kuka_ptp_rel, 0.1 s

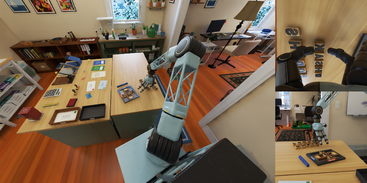R joints 52 50 33 98 -33 44 -97, 668 -318 44, 0 6 -100, -5 100 6, 39, tips 0 -32 158, 30 125 157, 0 30 160, -30 125 157. Torso joints 555. Camera 11 167 846, 60 -31 -74, -45 -89 0

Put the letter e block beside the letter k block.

PTP_REL {A1 -0.93, A2 -0.59, A3 0.02, A4 0.90, A5 0.15, A6 -0.41, A7 1.18}
GRIP(39.1)
